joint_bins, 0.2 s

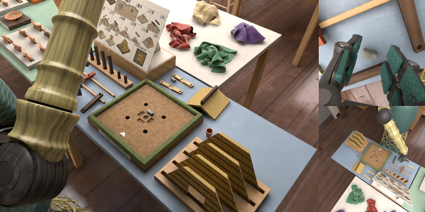R joints 127 -10 44 110 -55 -36 135, 542 194 34, 0 0 -100, -76 -65 0, 41. Torso joints 625. Base. Camera -41 -617 877, 59 37 -72, 53 -85 0

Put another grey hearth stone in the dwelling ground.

125 121 122 126 127 135 132 94 128 128 128 128
